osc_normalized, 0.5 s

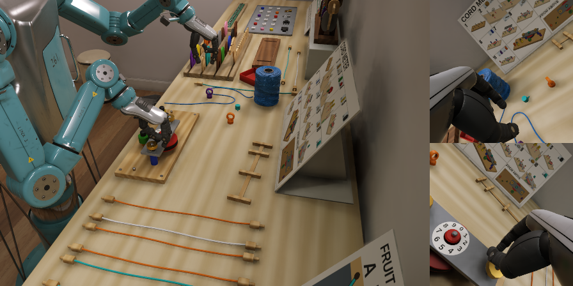R 355 -124 85, 2 1 -100, 93 -38 1, 0, tips 27 48 118, 15 68 125, 6 43 74. L 539 181 173, 0 0 -100, -95 30 0, 17, tips 15 -25 124, 15 -69 126, 7 -44 74. Base. Camera 376 -909 643, 14 79 -59, 98 -18 -1

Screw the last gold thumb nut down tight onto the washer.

[0.002, -0.004, 0.062, 0.000, 0.000, 0.000, -0.10, -0.047, -0.128, -0.030, 0.002, 0.033, 0.002, 0.000, 0.000, 0.000, 0.000, 0.000, 0.000, 0.000, 0.000, 0.000, 0.66, 0.000, 0.000, 0.000, 0.000, 0.000, 0.000, 0.000, 0.000, 0.000, -0.005, -0.001, -0.002]
